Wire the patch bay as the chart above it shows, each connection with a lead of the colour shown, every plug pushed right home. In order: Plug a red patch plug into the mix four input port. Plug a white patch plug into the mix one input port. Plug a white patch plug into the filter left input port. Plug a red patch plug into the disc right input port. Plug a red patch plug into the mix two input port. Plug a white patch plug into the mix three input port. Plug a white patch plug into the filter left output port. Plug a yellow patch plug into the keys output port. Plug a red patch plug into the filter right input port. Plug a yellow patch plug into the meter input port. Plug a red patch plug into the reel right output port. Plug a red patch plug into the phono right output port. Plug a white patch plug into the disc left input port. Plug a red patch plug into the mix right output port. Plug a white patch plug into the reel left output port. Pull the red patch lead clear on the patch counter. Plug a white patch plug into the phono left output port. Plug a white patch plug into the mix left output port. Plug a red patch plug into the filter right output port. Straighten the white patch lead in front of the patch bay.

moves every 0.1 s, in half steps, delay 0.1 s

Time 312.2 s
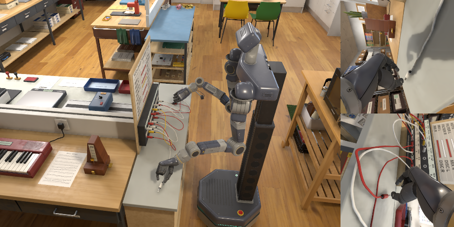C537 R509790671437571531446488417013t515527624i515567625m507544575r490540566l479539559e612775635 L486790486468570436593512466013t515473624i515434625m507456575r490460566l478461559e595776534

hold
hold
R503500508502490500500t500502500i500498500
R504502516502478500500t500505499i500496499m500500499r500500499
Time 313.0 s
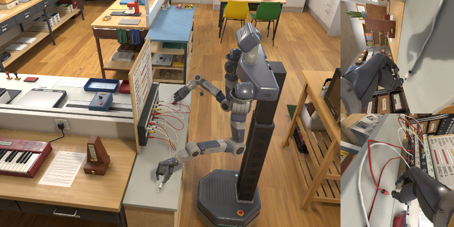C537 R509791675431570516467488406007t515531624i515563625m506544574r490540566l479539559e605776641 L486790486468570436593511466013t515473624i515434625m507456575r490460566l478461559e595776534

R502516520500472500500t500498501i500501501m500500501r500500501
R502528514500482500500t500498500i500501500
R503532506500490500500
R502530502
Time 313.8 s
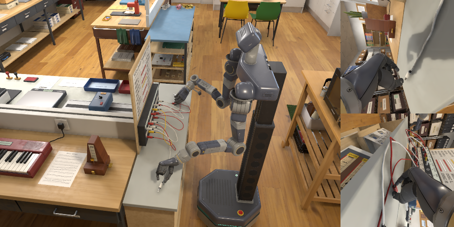C537 R510799678429570503485488402009t512530624i515564625m506544575r490540567l479539559e597775649 L486790486468570436593512466013t515473624i515434625m507456575r490460566l478461559e595776534

Rt504499501
Rt504503501i500497500
Rt503504501i500496500
Rt503504500
Rt503506500i500496500
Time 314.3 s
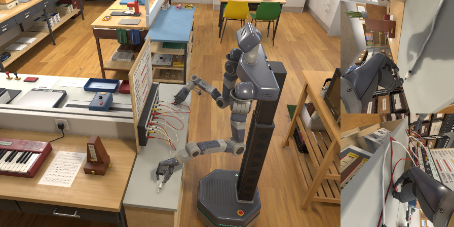C537 R510799678429570503485489402006t512532624i515562625m506544575r490540567l479539559e597775649 L486790486468570436593512466013t515473624i515434625m507456575r490460566l478461559e595776534

Ri500496500
R502504498t504506500i500501500
Rt504506498i501494498m500500499r500500499
Rt505513495i502487495m500500497r500500497l501501498
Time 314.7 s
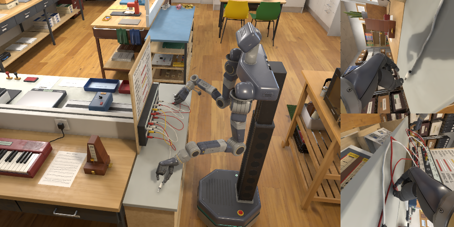C537 R510799678429570503485489402002t511534625i515560626m506544575r490540567l479539559e597775649 L486790486468570436593512466013t515473624i515434625m507456575r490460566l478461559e595776534

Rt506518493i503481493
Rm500500497r500500497l501501497
Rm500500497r500500497
Rm500500497r500500497l500500498
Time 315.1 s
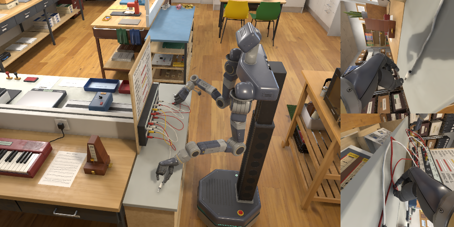C537 R509799678429570503485488402000t511536624i516558625m507544571r490540563l479540556e597775649 L486790486468570436593512466013t515473624i515434625m507456575r490460566l478461559e595776534

Rm500500497r500500497l500500498
hold
Rm500500497r500501497l500501498
R502500498
R504488498504500498500m500500497r500501497l500501498
R507470495508500497500
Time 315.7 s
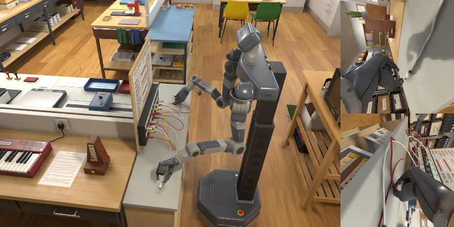C537 R509799678429570503485488402000t511536624i516558625m507544567r490541558l479541553e597775649 L486790486468570436593512466013t515473624i515434625m507456575r490460566l478461559e595776534

R507442493512500499500t504512496i502489496m500500497r500501498l500501498
R504416487514500498500t503507498i501493498
R498400482512500499500m500501498r499501499
R493394475508500499500r499501500e480494531
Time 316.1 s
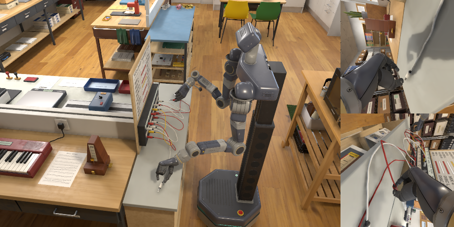C537 R510788677430571508485497401001t513535624i516558625m507544563r490542556l478542551e597775649 L486790486468570436593511466013t515473624i515434625m507456575r490460566l478461559e595776534

R489392473t502508498
R484394472
R477398461t501508498
R470408451
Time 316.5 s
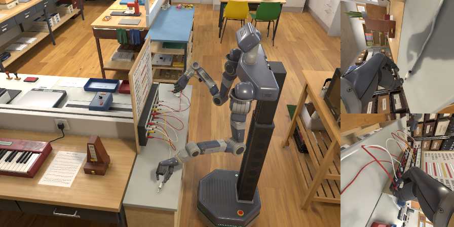C537 R508764671431571511485501401002t513535624i516559625m507545563r490543556l478542551e591773657 L486790486468570436593511466013t515473624i515434625m507456575r490460566l478461559e595776534

R462432434500498500500
R458464423
R464508438t502509497i502491497
R471542461t502511497i502490497
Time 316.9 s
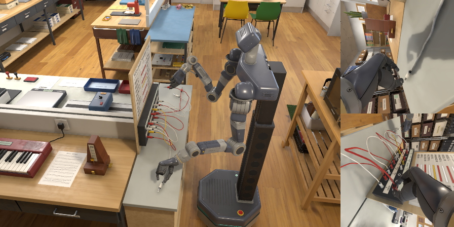C537 R499750658431571511485501401002t513535624i516559625m507545563r490543556l478542551e580769662 L486790486468570436593511466013t515473624i515434625m507456575r490460566l478461559e595776534

R480548482t502513496i502488495
R488536498t502510497i501490496
R492520503t502508498i501492497r500501499
R494506503t502507498i501493498
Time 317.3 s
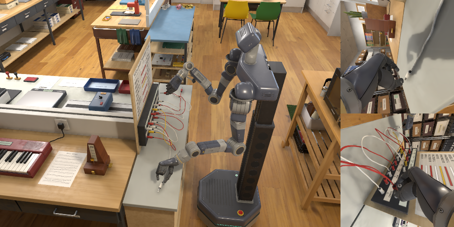C537 R494759652431571511486501401001t512535624i516558625m507545563r490543556l478542551e583771657 L486790486468570436593512466013t515473624i515434625m507456575r490460566l478461559e595776534

hold
R500498500t502508498
hold
hold
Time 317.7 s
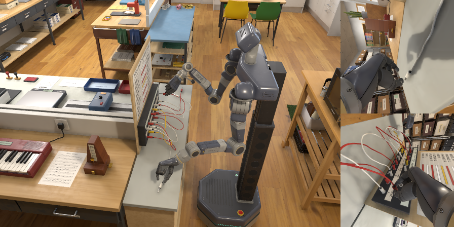C537 R493759653430571511486501401002t512535624i516559625m507545563r490543556l478542551e583771657 L486790486468570436593512466013t515473624i515434625m507456575r490460566l478461559e595776534

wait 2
R500498500500502500500
R496498500498508498500
R494498499498508496500
R494496499
R496498499
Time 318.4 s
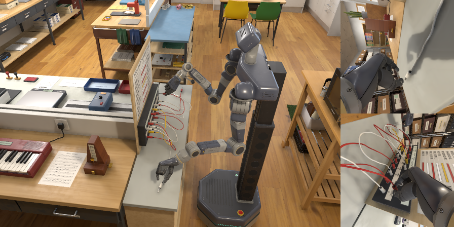C537 R492759653432572513482500402002t512535624i516559625m507545563r490543556l478542551e582771657 L486790486468570436593512466013t515473624i515434625m507456575r490460566l478461559e595776534

R496498500
R496498500
R496498500
R496500500
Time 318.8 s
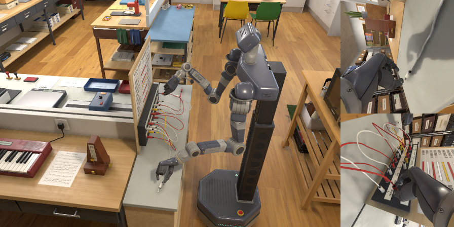C537 R490759653432572513482500402002t512535624i516559625m507545563r490543556l478542551e581770658 L486790486468570436593511466013t515473624i515434625m507456575r490460566l478461559e595776534

R496500500
R496498500
R494498501
R492500501
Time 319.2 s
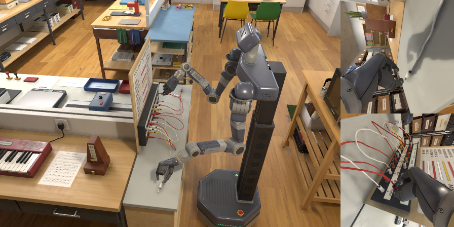C537 R489759653432572513482500402002t512535624i516559625m507545563r490543556l478542551e580770658 L486790486468570436593512466013t515473624i515434625m507456575r490460566l478461559e595776534

R492500501
R492498501
R492498501
R490498503t501509497i501492497
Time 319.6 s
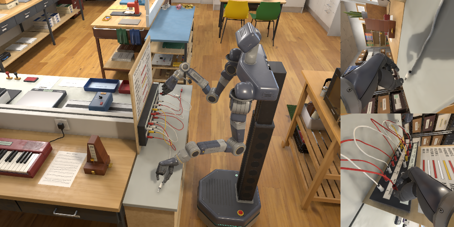C537 R487759653432573513482500402002t513535624i516559625m507545563r490543556l478542551e579769659 L486790486468570436593512466013t515473624i515434625m507456575r490460566l478461559e595776534

R502500500t501511497i501490497
R506500499t500512496i501489496
Rt501512496
hold
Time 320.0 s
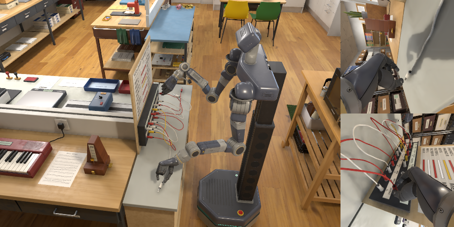C537 R486759653432572513482500402002t512535624i516558625m507545562r490543556l478542551e579769659 L486790486468570436593511466013t515473624i515434625m507456575r490460566l478461559e595776534

hold
hold
Rt502507498i501493498 L502510498t500499500
Rt501506498i501494498 L501520496t500494499i500504499m500500499
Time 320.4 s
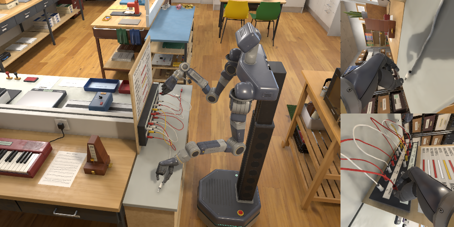C537 R486759653432572513481500402001t512535624i516558625m507545562r490543556l478542551e579769659 L486790486468570436593511466013t515473624i515434625m507456575r490460566l478461559e595776534

R502498500t500502499i500498499 L501528494502500502500t500498500i500502500m499500500
Rt500499500i500501500 L501530494t500496499i500503499m500500499
Rt500498500i500502500 L501526496t500501500i500500501m500500501
R502500500500498502500t500497500i500503500 L502520500t500497499i500502499m500500499
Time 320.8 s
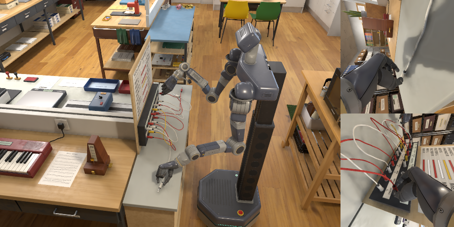C537 R486759653432572513482500402003t512534624i516559625m507545562r490543556l478542551e579769659 L486796485468571437593512466008t515470624i515436625m506456574r490460566l478461559e596776535

R504500500500496502500 L502514500t500493498i501506498m500500497r500499498l501499498
R506500501500496502500 L502508500t500502500i500499500m500500501r500500501l500500501
R506498501500496502500t501499500m500500502r500499502l500499501 L502506500t501505501m500500502r500500501l500500501
R504498501500496502500t502499500i499501500m500499507r500498506l501498505 Lt501507502i499496502m500500502
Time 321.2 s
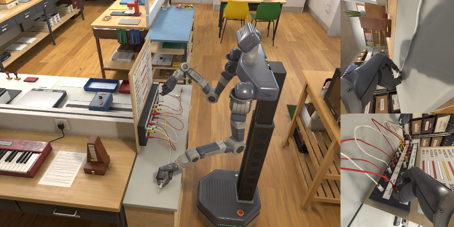C537 R487759653431572511484500401008t511531624i516562625m507545562r490543556l478542551e579769659 L486799485467570437593513466003t514466623i516439624m506456572r490460565l479461558e596776536

Rt503499500m500499505r500499504l500498504 Lt502502501i500501500
Rm499499507r500497504l501499506 Lt502505502i499500500
Rm499500505r500498504 Lt503505502
Rm500500505l501499504 Lt502499501i500504500
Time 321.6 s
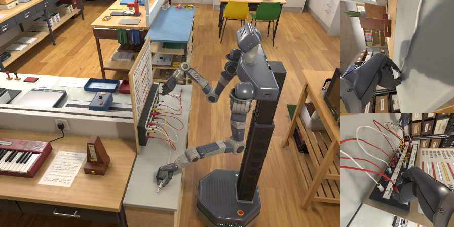C537 R487759654430571510485500401008t514530624i515563625m507544569r490541561l478540555e579769659 L486799485467570437593512466006t513467623i515436625m506456575r490460566l478461560e596776536

Rm500500502l500500502 Lt502498501
Rm500500502r500500502l500500501 L504504498t502497501i500505500
Lt502496500i500505500
Rr500501501 Lt503497499i501504499
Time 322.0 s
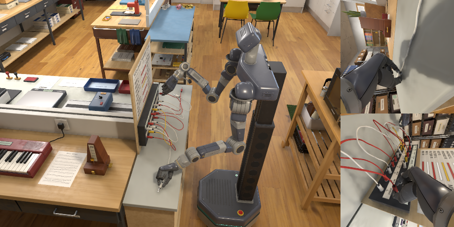C537 R487759654430571510485500401008t515530624i515563625m506543573r490539565l479539559e579769659 L486799485467570437593512466003t513465624i515439626m506456575r490460566l478461560e596776536

Rr500501501 Lt504491497i502511496m500500497r500500498l501500498
Lt504484494i503517493r500500497
Lt504483493m500500497r500500497l501500497
Lt504482494i503517494m500500497r500500497
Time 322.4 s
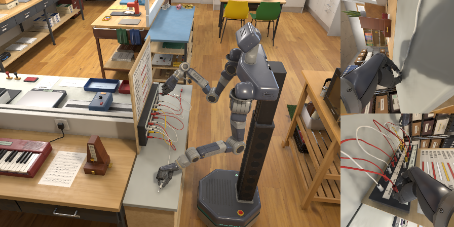C537 R487759654430571510485500401008t515530624i515563625m506544574r490540566l479539559e579769659 L486799485468570437593512466001t513464624i516441625m507456572r490460564l479461558e596776537

Lm500500497r500500497l501500497
Lm500500497r500500497
Lm500500497r500500497l500500498
Li502517493m500500497r500499497l500500498
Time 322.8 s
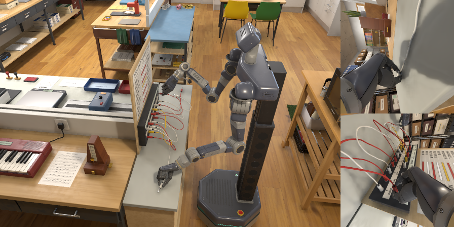C537 R487759654430571510485500401008t515530624i515563625m506544574r490540566l479539559e579769659 L486799485467570437593513466000t513464624i516441625m507456569r490460561l479461555e596776536

R502498498
Li503517493m500500497r500499498l500499498
hold
hold
Rt500504500i500496500 Lt505483494m500499498r499499499l500499499
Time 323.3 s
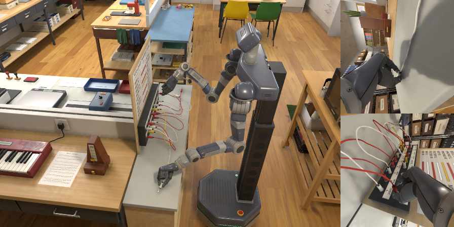C537 R487759653430571510485500401008t515530624i515563625m506544574r490540566l479539559e579769659 L486799485467570437593513466000t512464624i516441625m507456564r490459557l479460552e596776537

R500500498
Ri500496500
R500498500t500503500i500496500 Lr500498499l500499500
R500498500t500498500i500495500
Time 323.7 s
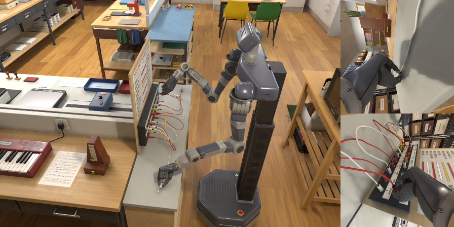C537 R487759653430571510485500401003t515533624i516560625m506544574r490540566l479539559e579769659 L486799485467570437593513466001t513464624i516441625m507455563r490458557l478459551e596776537

Rt501504499i501495498
Rt502515495i503486494m500500497r500500498l500500498
R498500500t503525490i505477489r500500497
R496500500t503528488i505475487m500500497r500500497l501500497
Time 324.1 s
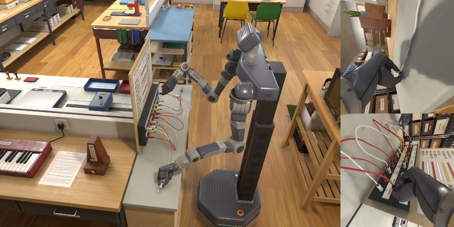C537 R487759653430571510485500401001t515534624i516557625m506544573r490540565l478539558e579769659 L486799485467570437593513466001t513464624i516441625m507455563r490457556l478458551e596776536

R494498501t503528488i505474487m500500497r500500497
R490498501t504529487i506473486m500500497r500500497l501501498
R484500504m500500497r500500497l501501498
R482500504m500500497r500500497l500500498
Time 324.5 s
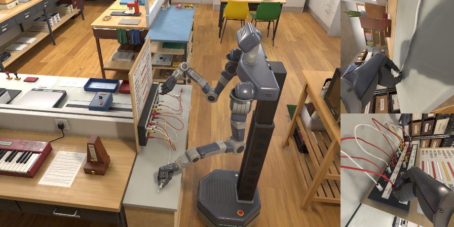C537 R485759654431571510486500401000t516535623i516556624m506544569r490540561l479540555e578769660 L486799485467570437593513466001t513464624i516441625m507455563r490457556l478458551e596776536

R482500504m500500497l500500498
R480500504500500502500m500500497r500501497l500500498
R477500507
R479502507m500500497l500501498
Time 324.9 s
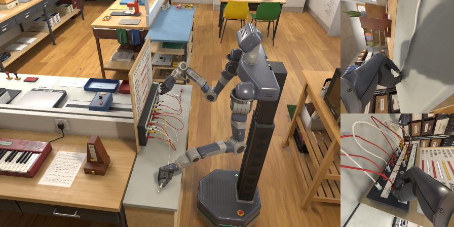C537 R483759654431571509486500401000t517535623i516556624m507544566r490541558l479540553e576768661 L486799484467570437593513466001t513464624i516441625m507455563r490457556l478458551e596776536

R482500504
Rt501515495i503486494m500500499l500500499
Rt499500500i500500501m500500502l500499501
R492502503t499498500i499501500m500500502
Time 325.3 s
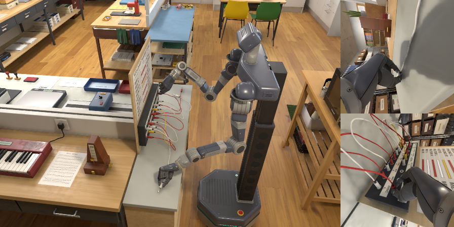C537 R482758654430571509486500401000t518535624i517557625m507544563r490541557l478541551e575767661 L486799484467570437593513466001t513464624i516441625m507455563r490457556l478458551e596776536

R498504502t499497500i499502500
R502502500t500496500i500503499
Rt500495500i500505500m500500502r500500502l501500502
R504498500t499496500i499506500l501499504
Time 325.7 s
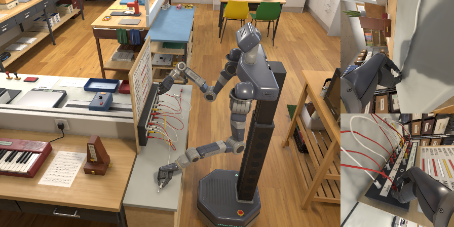C537 R481759654430571510486500401006t517531624i516561625m507544565r490541557l478540552e575767661 L486799484468570437593512466001t513464624i516442625m507455563r490457556l478458551e596776536

Rt499497501m500500502r500499505l500499503
Rm500500502r500499503
R518498496m500500502l500500502 L502496504500502498500
R543500491t499500500m500500502r500500502 L505484511500504496500
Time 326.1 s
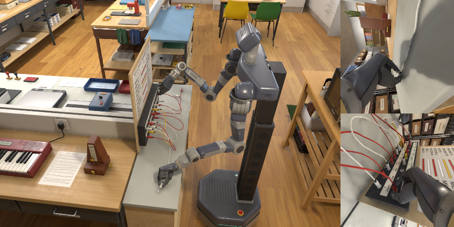C537 R482759654430571510486500401013t516527625i515566625m507544568r490540562l478539556e575767661 L486799485468570437593512466001t513464624i516442625m507455563r490457556l478458551e596776536

R549498492m500500502 L515468524497508492500t504485495i502514495
R534496496m500500502r500500502l501500502 L529450539495516489500t503491497i501508497
R524490499m499500502r500500502 L541444553495522489500t502492498i501507498
R530476500500502500500m499500502r500500502l500500502 L551446566495526491500t502490497i502509497
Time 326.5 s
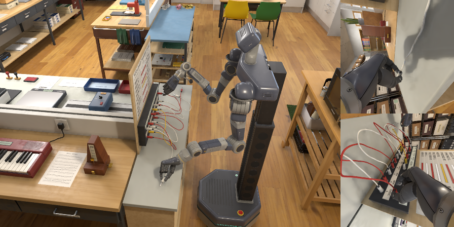C537 R490758653430571510486500401012t515528624i515566625m507544570r490540564l479539558e580770659 L490791491466571438590505457001t515465624i516441625m507455563r490457556l478458551e596776539

R546462510500506500500m500500502l500500501 L559452571497530494500t501488496i502511496
R560454529500512500500m500500502 L564460575498532496500t501487495i502513495
R559462553500518500500m500500502 L564464577500532498500t501485495i502515495e521474584
R550482576500526500500m500500502 L562464579500534498500t502483494i503516494e521472574
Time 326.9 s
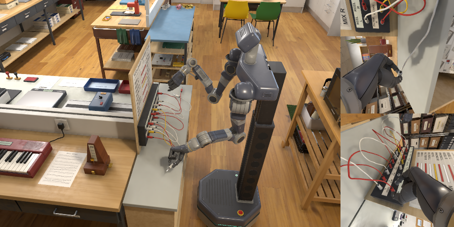C537 R500750658431570515479500402012t515528624i515566625m506544573r490540565l479539559e582770659 L502781507456570445578500438001t515464624i516441625m507455563r490457556l478458551e600773556

R539504590500530500500 L556464578500534500500t502482494i503517494e525476553
R532524591502530500500 L548462581500536500500e526482533
R529544585502528500500 L540460582502536498500i502517493e523486519
R526560577500526500500 L535458584502536498500e521490507
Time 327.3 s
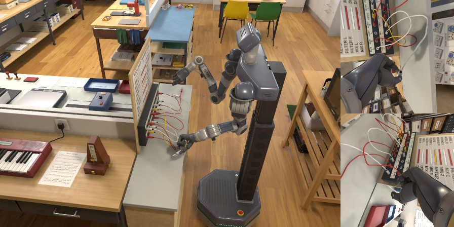C537 R508753678435570530459500409012t515528624i515566625m506543574r490540565l479539559e587772659 L513773526443570458559500420001t514464624i516441625m507455563r490457556l478458551e606767569

R523572570500524500500 L527456587500538500500e519500490
R518578564498520500500 L517454589500538500500e508514467
R517584556496518502500 L505452588502538500500e486532435
R516588546495516505500 L492452584502538500500e458548392
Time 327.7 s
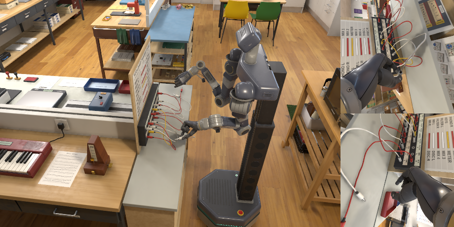C537 R513769693441571538444498417012t515528624i515566625m506543574r490540565l479539559e595775652 L517763546433570475535500406001t514464624i516442625m507455563r490457556l478458551e610767568

R514576534493512507500 L483458571502532500500e436548361
R511550521495508507500 L476472553502524500500e430532342
R508534513497506504500 L475482541500520500500e425508336
R507530509496504502500 L473480540502520500500e416488357
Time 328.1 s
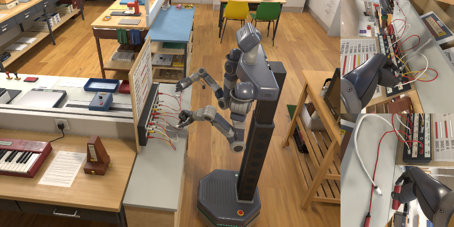C537 R515784701441570540438492422012t515528624i515566625m506543574r490540565l479539559e601776646 L513755561430570490514500401001t514464624i516442625m507455563r490457556l478458551e598776539

R507528509496504502500 L455480542502520500500e398474392
R505524507496502502500 L432478551502524500500e379460418
R500514504 L416480555502524502500
R500506502 L408486552502522502500t501482493
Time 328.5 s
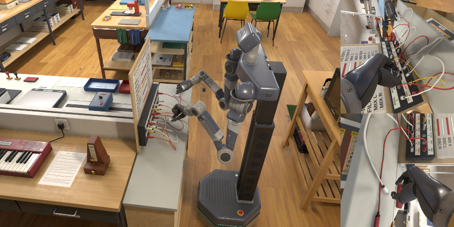C537 R516790702441570539436489424012t515528624i515566625m506543574r490540565l479539559e602776644 L501751571430571501498500400001t514464624i516442625m507455563r490457556l478458551e575771513

L422506540502518502500
L447528527500512502500
R504496500500502502500 L469538512
L484536502
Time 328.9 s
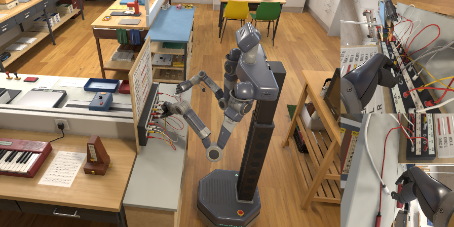C537 R516790703441570539436489424012t515528624i515566625m506543574r490540565l479539559e602776644 L486754580430571509486499401000t512464624i516442625m507455563r490457556l478458551e559763509

L490524497502500502500t503487495i502513495
L492510499t503492498i501508498l500500499
L496502499t503493498i501507498
R502500498
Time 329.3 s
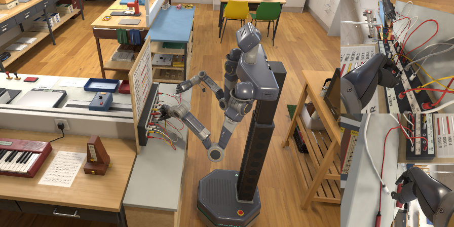C537 R516790703440570540436488424012t515528624i515566625m506543574r490540565l479539559e602776644 L483759580430571510486500401001t512464624i516441625m507455563r490457556l478458551e562765511

Ll501500500
hold
R502498500
hold
hold
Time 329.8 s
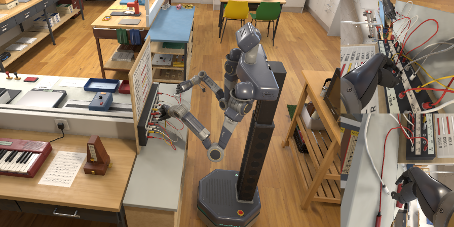C537 R516790703440570540436488424012t515528624i515566625m506543574r490540565l479539559e602776644 L483758580430570510486500401001t513464624i516441625m507455563r490457556l478458550e561765511

hold
hold
L498498498499496494500
L494496497497492488500
L494496497
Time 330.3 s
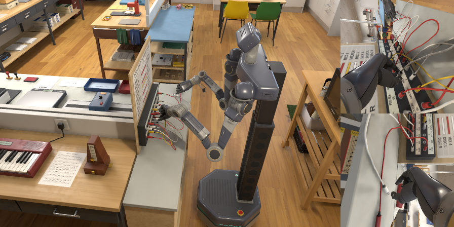C537 R516790703440570540436488424012t515528624i515566625m506543574r490540565l479539559e602776644 L483758580432573508488500401001t513464624i516441625m507455563r490457556l478458550e560764511

L496498499500498498500
L496498499
L496498500
L496498500
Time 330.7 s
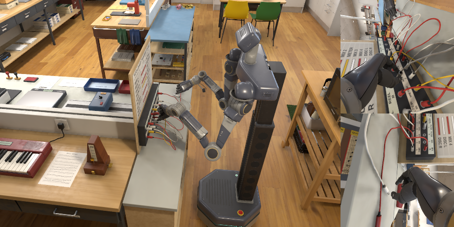C537 R516790703440570540436488424012t515528624i515566625m506543574r490540565l479539559e602776644 L481758579433574506490500401001t513464624i516441625m507455563r490457556l478458550e557762510

L496500500
L496500500
L496500500
L494500501
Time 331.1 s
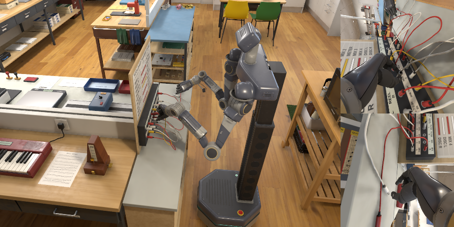C537 R516790703440570540436488424012t515528624i515566625m506543574r490540565l479539559e602776644 L480758580433574507490500401001t513464624i516441625m507455563r490457556l478458550e556762510

L494500501
L492498501
L490498501
L490498501
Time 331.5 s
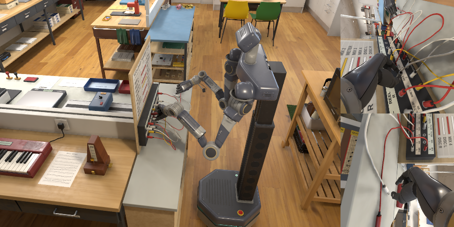C537 R516790703440570540436488424012t515528624i515566625m506543574r490540565l479539559e602776644 L478759580433574507490500401001t513464624i516441625m507455563r490457556l478458550e555761510

L492498501
L492498499t501492497i501508497
L502500500t501489496i502510496
L504500500t501488496i502512496
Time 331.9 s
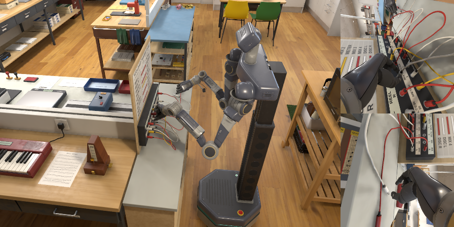C537 R516790703440570540436488424012t515528624i515566625m506543574r490540565l479539559e602776644 L476758580433574507490500401001t514465624i516442625m507455563r490457556l478458550e553760510

hold
hold
hold
hold
